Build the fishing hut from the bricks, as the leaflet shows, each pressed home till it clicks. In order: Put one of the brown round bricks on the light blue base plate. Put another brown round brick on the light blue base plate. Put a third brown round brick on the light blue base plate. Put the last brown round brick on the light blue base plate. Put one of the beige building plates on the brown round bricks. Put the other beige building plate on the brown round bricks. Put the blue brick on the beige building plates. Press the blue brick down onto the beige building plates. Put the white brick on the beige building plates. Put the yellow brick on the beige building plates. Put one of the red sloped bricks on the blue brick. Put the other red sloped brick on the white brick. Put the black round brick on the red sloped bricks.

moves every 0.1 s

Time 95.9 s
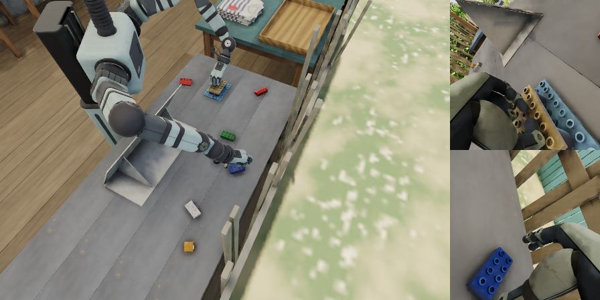C559 R516720370500600500596500529080t513492604i520587605m505587606r492534555e440626351 L490728487492598483545518587005t515473589i515447591m505463560r492466553e465635533

L498503500495500503500t499504502
L498500499504500499500t499505503
L498497499510500496500t498506503
L498493499513501493500
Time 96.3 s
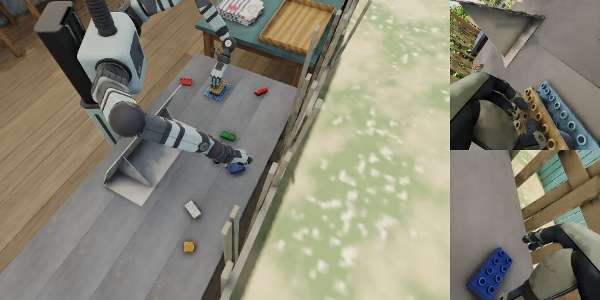C559 R516720370500600500596500529080t513492604i520587605m505587606r492534555e439626351 L490728487493599487545515588010t515476590i514444592m505463562r492466555e464632531

L498490499514501493500
L497492500509500495500t500499500
Lt501498499
hold
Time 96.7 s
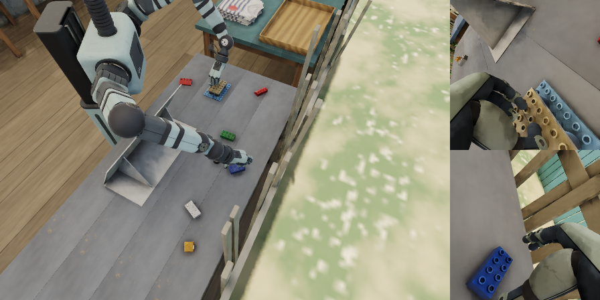C559 R516720369500600501596500529080t513492604i520587605m505587606r492534555e439626350 L489725487500600500546500589011t514478591i514444592m505463562r492466555e462623524

L500500501
Lt500499500i500502500
L496502502t500496500i501505500
L493504505
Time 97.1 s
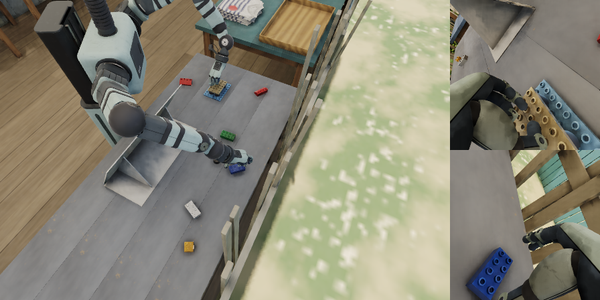C559 R516720370500600500596500529080t513492604i520587605m505587606r492534555e439626351 L489725487500600500546500589009t515476591i515446592m505463562r492466555e462623524

L495505505t500496500i501505500
L498505503i500504500
L499504501t500498500
L499504500t500498500
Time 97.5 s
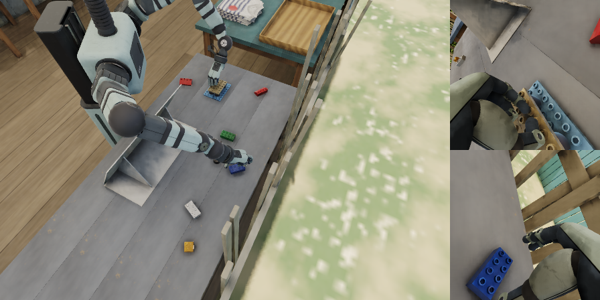C559 R516720370500600500596500529080t513492604i520587605m505587606r492534555e439626350 L488727488500600500546500589002t515472591i515451592m505463562r492466555e463624524

L499507500t500497500
L498510501t500499499i500502499
L498514502t500498499i500504499m500500498r500500498
L499516503t501496498i501505498m500500497
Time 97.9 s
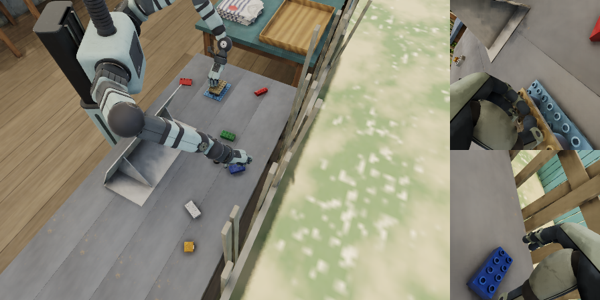C559 R515720369500600500596500529080t513492604i520587605m505587606r492534555e439626351 L488729487501600499546501589000t515470589i516454589m505463562r492466555e463626524

L499516504r500500497
Li500503501m500500497
L500509506t500500502m500500497r500500498e502506503
L500503506e500501503
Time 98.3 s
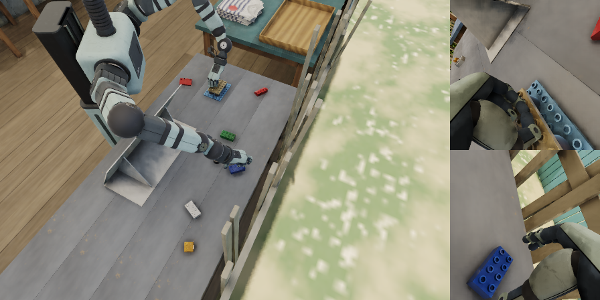C559 R515720369500600500596500529080t513492604i520587605m505587606r492534555e440626351 L488729487500600499546501589000t515466587i517456587m506463558r492466552e464627524

L500499505m500500497r500500498e499498502
L499495503t500499501r500500498
L498491502m500500498r500500498
L498488501t500502502i499495503m500502504r500500505
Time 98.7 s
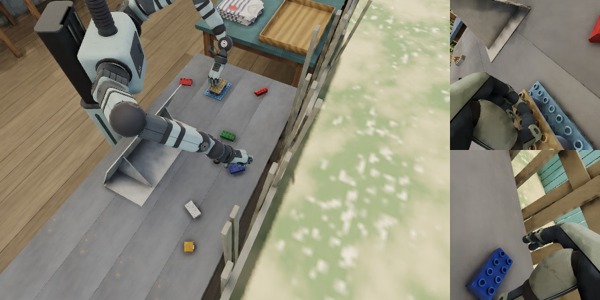C559 R516720370500600500596500529080t513492604i520587605m505587606r492534555e439626351 L488727488500600500546500589000t515467589i516457589m506463555r492466550e463624525

Lr500500505
L499497500
Lm500500502r500500502
Lm500500502r500500501
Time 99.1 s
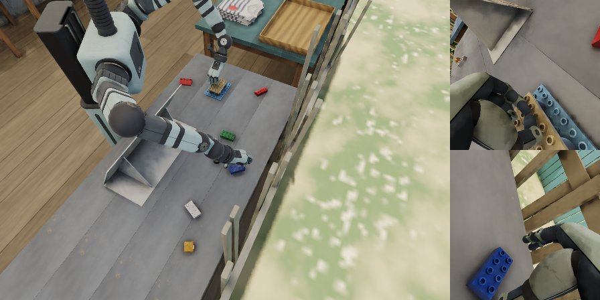C559 R516720370500600500596500529080t513492604i520587605m505587606r492534555e439626350 L488725488500600500546500589000t515469590i515452592m506465560r492466555e462623525

R499501501
R500512503 Lm500499501
R501524505500499500500t500503500i500498500m500499499
R501526505t500504500i500496500m500496499 Lm500499501
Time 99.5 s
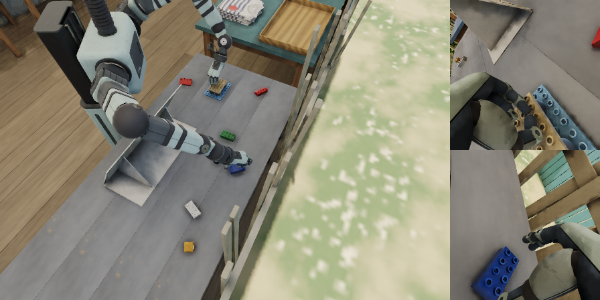C559 R516725371500600500596500529080t513492604i520586605m505587605r492534555e442629351 L488725488500600500546500589000t515469590i515452592m506464561r492466555e462623525

R500520503t500509502i500497501m500497500r500500499
R499511502t500502500i500499500r500500501
R498505501t500504500i500496500m500497500r500500501
R498501500i500497499m500495500r500500501
